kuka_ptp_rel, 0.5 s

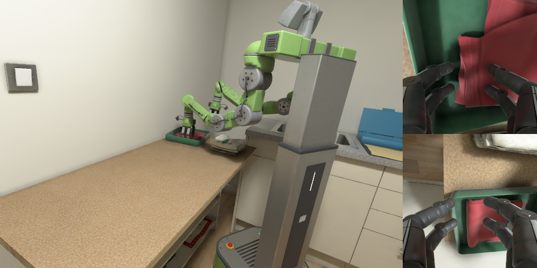R joints -25 36 28 51 130 142 20, 598 69 131, 4 12 -99, -67 74 6, 40, tips 18 -28 147, 18 28 147, -18 28 147, -18 -28 146. L joints 12 3 49 56 146 126 -102, 577 259 38, 16 -15 -98, 66 -72 22, 48, tips 18 32 146, 18 -32 147, -18 -32 146, -18 32 147. Torso joints 677. Base. Camera -657 892 466, 83 -49 -28, -48 -87 10

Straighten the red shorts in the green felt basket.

L: PTP_REL {A1 -2.40, A2 2.06, A3 1.30, A4 -4.12, A5 -7.47, A6 3.46, A7 -1.14}
L: GRIP(46.6)
L: SET_middle({middle_x 0.0, middle_y 0.9, middle_z 0.2})
L: SET_ring({ring_x 0.0, ring_y -0.9, ring_z 0.0})
